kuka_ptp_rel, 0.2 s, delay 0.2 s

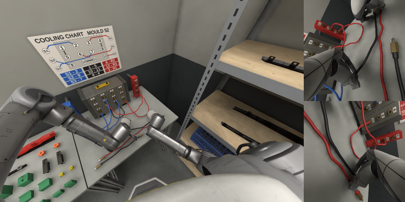R joints 7 17 -36 103 -20 -68 13, 574 -200 7, 21 -45 -87, 92 39 2, 3, tips 17 37 122, 18 66 124, 7 47 80, -11 43 71. L joints 81 26 -128 113 16 -73 107, 537 51 36, 18 36 -92, -89 46 0, 0, tips 18 -38 122, 19 -60 124, 7 -49 69, -11 -46 61. Torso joints 876. Base. Camera 132 -26 715, 65 -22 -73, -32 -95 0

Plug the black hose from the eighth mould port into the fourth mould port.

R: GRIP(4.1)
